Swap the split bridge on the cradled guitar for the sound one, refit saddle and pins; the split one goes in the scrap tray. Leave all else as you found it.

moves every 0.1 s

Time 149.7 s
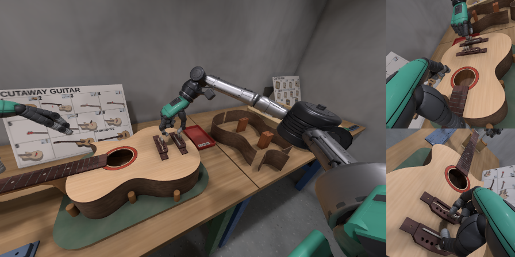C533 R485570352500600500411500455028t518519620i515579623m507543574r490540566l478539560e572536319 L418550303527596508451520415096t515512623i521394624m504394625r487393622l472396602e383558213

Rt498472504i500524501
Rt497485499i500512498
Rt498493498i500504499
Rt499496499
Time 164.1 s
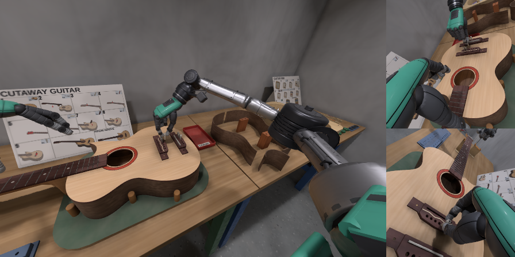C533 R478571352494600497411493455000t515539624i516557625m507545563r490543556l478541551e568538320 L418550303527596508451520415096t515512623i521394624m504394625r487393622l472396602e383558213

R531500508500498501500
R531501507
R526503507499499500500
R517505505
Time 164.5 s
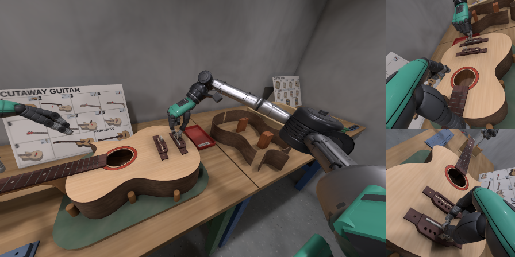C533 R490571356493600496412492453000t515539624i516557625m507545563r490543556l478541551e575539318 L418550303527596508451520415096t515512623i521394624m504394625r487393622l472396602e383558213

R510505504
R505504502e503498499
R502502501
hold
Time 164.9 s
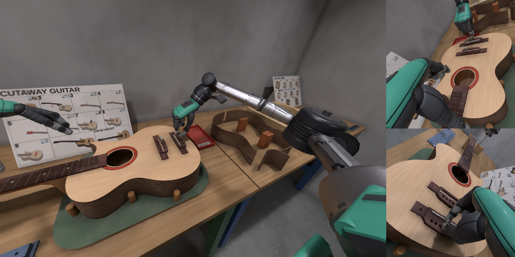C533 R493573357493600496412492453000t515539624i516557625m507545563r490543556l478541551e576539318 L418550303527596508451520415096t515512623i521394624m504394625r487393622l472396602e383558213

hold
R499501500
R499503500500500499500
R499504500500500498500
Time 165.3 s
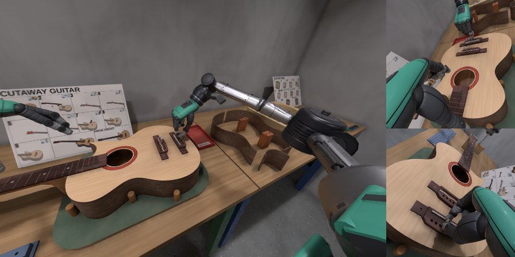C533 R493574357494600496412493453000t515539624i516557625m507545563r490543556l478541551e576539318 L418550303527596508451520415096t515512623i521394624m504394625r487393622l472396602e383558213

R499505500
R499505500
R499506500
R500504501
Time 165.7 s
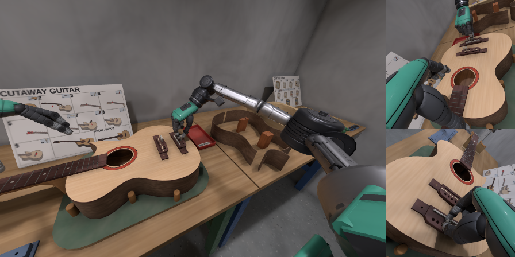C533 R492576357495600496412494453000t515539624i516557625m507545563r490543556l478541551e575540318 L418550303527596508451520415096t515512623i521394624m504394625r487393622l472396602e383558213

hold
R500500500
hold
hold
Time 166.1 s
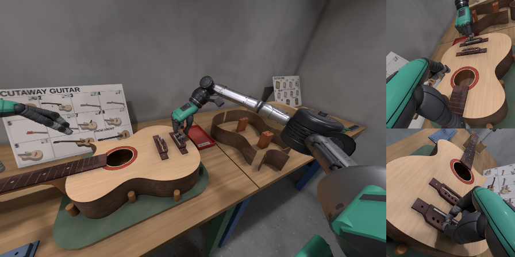C533 R492576357495600496412494453000t515539624i516557625m507545563r490543556l478541551e575540318 L418550303527596508451520415096t515512623i521394624m504394625r487393622l472396602e383558213

hold
Rt501505499i501496499
Rt500501500i500499500
Rt500499500i500501500
Rt500498500i500501500
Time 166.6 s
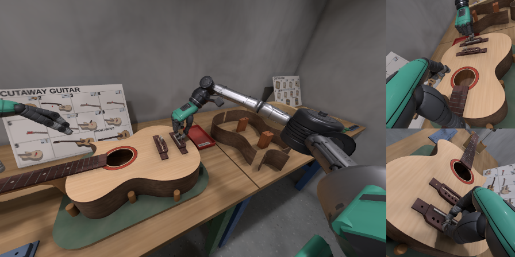C533 R492576357495600496412494453000t515537624i516558625m507545563r490543556l478541551e575540318 L418550303527596508451520415096t515512623i521394624m504394625r487393622l472396602e383558213

Rt500498500i500502500
Rt500498500i499503500
Rt500496500i499504500m500500501r500500501l500500501
Rt500495500i499502500m500499505r500500503l500499503
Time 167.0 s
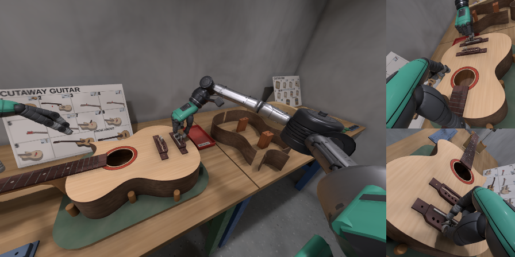C533 R492576357495600496412494453003t515535624i516561625m507545563r490543556l478541551e575540318 L418550303527596508451520415096t515512623i521394624m504394625r487393622l472396602e383558213

Ri500501500m500499504r500499504
Ri500501500m499499507r500498506l501498505
R500497500t500499500r500499504l500500503
R500493500t500499500m499501504r500500504l500500503
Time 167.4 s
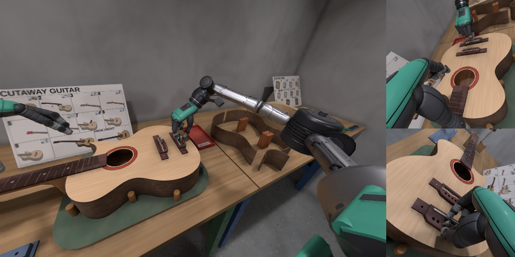C533 R492576357495600496412494453008t515531624i515564625m506543570r490541562l478540556e575540318 L418550303527596508451520415096t515512623i521394624m504394625r487393622l472396602e383558213

R499488499m500500502r500500502
R498485499m500500502r500500502l500500502
R493487498m500500502r500500502
R484494496m500500502l501500501
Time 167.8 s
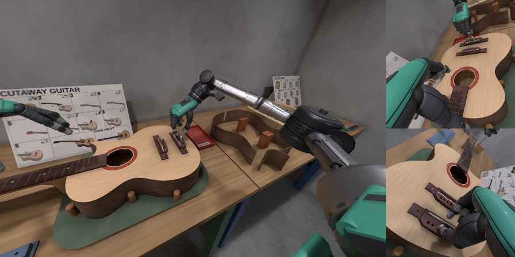C533 R491571357495600496412494453008t515530624i515564625m506543573r490541565l478540558e574538319 L418550303527596508451520415096t515512623i521394624m504394625r487393622l472396602e383558213

R474500495501501500500r500499501
R467502494501502501500e482498505
R467503493l500499501e482498504
R473503494500501501500e485499503
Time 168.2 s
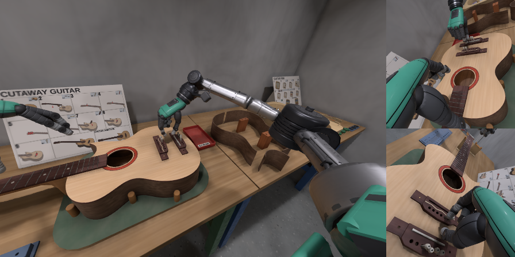C533 R479572355495600497411494454008t515530624i515564625m506543574r490540566l479540559e567538321 L418550303527596508451520415096t515512623i521394624m504394625r487393622l472396602e383558213

R481507495
R490511498
R496512499
R500510500
